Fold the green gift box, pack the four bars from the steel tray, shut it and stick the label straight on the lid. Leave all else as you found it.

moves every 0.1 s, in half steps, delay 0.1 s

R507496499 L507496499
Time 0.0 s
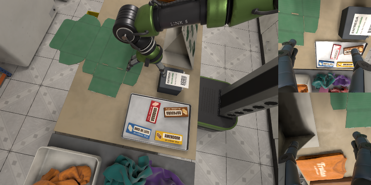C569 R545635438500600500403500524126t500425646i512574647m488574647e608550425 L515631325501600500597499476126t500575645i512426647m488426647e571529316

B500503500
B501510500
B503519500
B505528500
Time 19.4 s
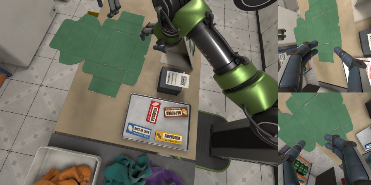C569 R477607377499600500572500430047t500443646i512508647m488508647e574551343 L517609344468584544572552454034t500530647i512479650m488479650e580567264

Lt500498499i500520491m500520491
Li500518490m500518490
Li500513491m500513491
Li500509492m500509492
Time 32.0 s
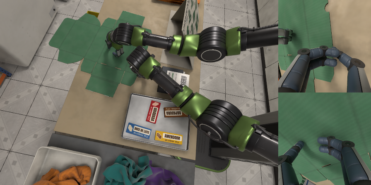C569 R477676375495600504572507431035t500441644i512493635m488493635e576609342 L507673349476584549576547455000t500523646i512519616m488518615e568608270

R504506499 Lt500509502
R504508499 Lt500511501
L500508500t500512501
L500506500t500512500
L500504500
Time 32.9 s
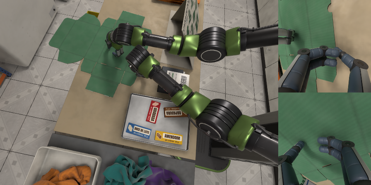C569 R477676376494600504572507431034t500442644i512493635m488493635e576609342 L506672350475584549576548456000t500530645i512519616m488518615e568607270

L502494499t500497502
L500494497t500493500
L500492497t500491498
Lt500488495
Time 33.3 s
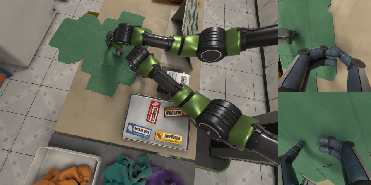C569 R477676376494600504572507431034t500442644i512493635m488493635e576609341 L506671349476584549576548455000t500528648i512519616m488518615e568607270

R507508499 Lt500489493
Lt500494495
Lt500504500
Lt500507503
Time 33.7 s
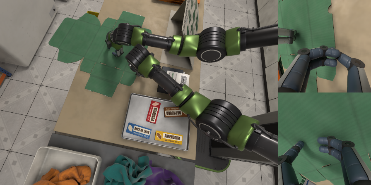C569 R477676376494600504572507431035t500441644i512493635m488493635e576609342 L505670349475584549576548455000t500518642i512519615m488518615e568607270

Lt500506503
Lt500504502
hold
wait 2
R507512499 L506504492
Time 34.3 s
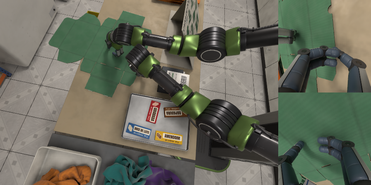C569 R477676376494600504572507431035t500441644i512493635m488493635e576609342 L505670349475584549575548455000t500525645i512519616m488518615e568607270

R507514499 L512506487
L512510487
R507516499 L508508493
R507516499 L502510499
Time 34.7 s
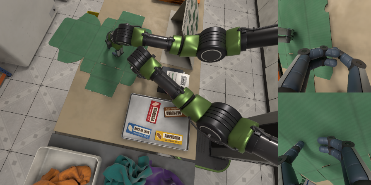C569 R477676376494600505572508431035t500441644i512493635m488493635e576609342 L507671348475584549575548455000t500525645i512519616m488518615e570610269

R509518498 L500508500
L496506501
L493506501
L489506502t500502501
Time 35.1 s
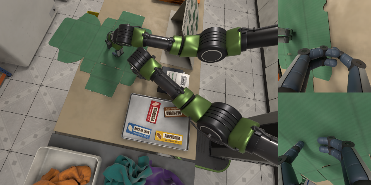C569 R477676376493600505572509431035t500441644i512493635m488493635e576609341 L507672348476584549575548455000t500525645i512519616m488518615e569610269

L489506502t500503502
L489504502t500505502
L489504502t500507503
L489506502t500507502
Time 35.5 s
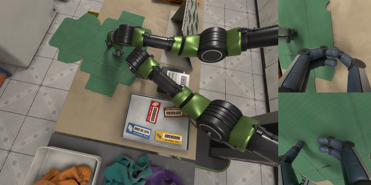C569 R477676375493600505572509431035t500441644i512493635m488493635e576609341 L505672348476584549576548455000t500526646i512519616m488518615e568607270

L489508502t500505501
L490510501t500502500
Lt500498499
Lt500494498
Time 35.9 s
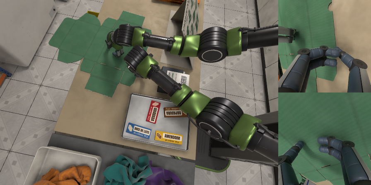C569 R477676375493600505572509431036t500440644i512493635m488493635e576609341 L504671349476584549576547455000t500530646i512519616m488518615e566604271

Lt500491498
L494508500t500490498
Lt500490499
Lt500492500
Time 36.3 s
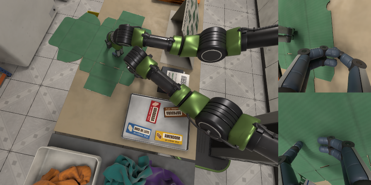C569 R476676376493600505572509431038t500438643i512493635m488493635e576609341 L504673348476584548576547455000t500524644i512519616m488518615e566604271

Lt500495502
Lt500499502
L497500503t500503502
L495498504t500506500
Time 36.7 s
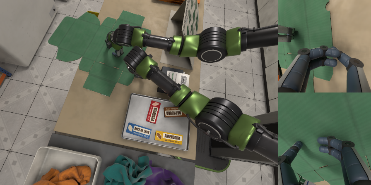C569 R476676376493600505572509431039t500437643i512493635m488493635e576609341 L504672348476584549576547455000t500522646i512519616m488518615e566605271

L497496503t500509499
L498496501t500509498
L500494500t500507497
L502494499t500503498
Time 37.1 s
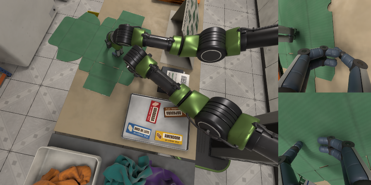C569 R476676376493600505572509431038t500438643i512493635m488493635e576609341 L503672349476584549576548455000t500530645i512519616m488518615e566604271

L502494499t500497500
Lt500494502
hold
hold
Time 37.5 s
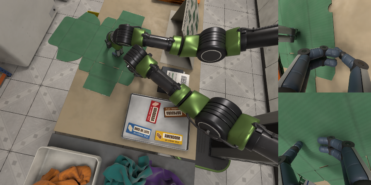C569 R476676376493600505572509431038t500438643i512493635m488493635e576609341 L503671349475584549575548455000t500528645i512519616m488518615e566605271

hold
R510508499 L503492495499494498500t500499500
R510500499 L504484489497488497500
R510494499 L507478486496484495500
R510488499 L507474483498484494500
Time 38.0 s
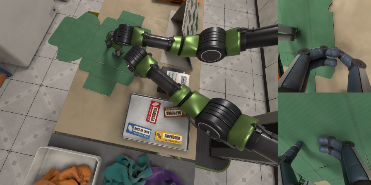C569 R476676376494600505572508431038t500438643i512493635m488493635e576609341 L503670348475584547577547458000t500526646i512519616m488518615e567606270

R509482498 L510476484496484493500
R509480498 L510478481495484494500
R506484498
hold
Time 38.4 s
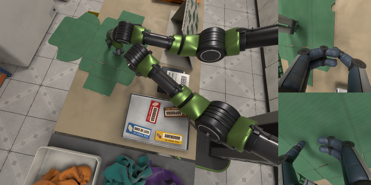C569 R477674376495600503572506431033t500443644i512493635m488493635e577610342 L504666346473587542583543465000t500526646i512519616m488518615e568609269

R502496499
hold
hold
R500496500t500518501i500521509m500521509
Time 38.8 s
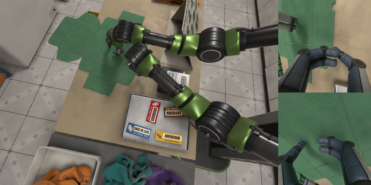C569 R478673376496600503572505431032t500444645i512493635m488493635e577609342 L505665345473587541584542466000t500526646i512519616m488518615e568609269

R498496501499500498500t500510501i500549512m500549512
R497496505497500497500t500498500i500555510m500555510
R497498505496500495500t500482500i500544504m500544504
R498496504t500478500i500537499m500537499
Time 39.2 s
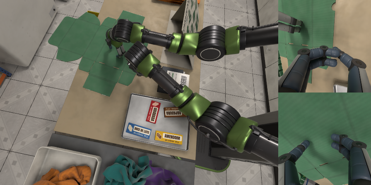C569 R477673376497600502572504431063t500453646i512533647m488533647e575607343 L505665345473587541584542466000t500526646i512519616m488518615e568609269

R498494504497500497500t500481501i500524500m500524500
R500494503497500497500i500515499m500515499
R500494503497500497500t500493499i500508499m500508499
R501496502
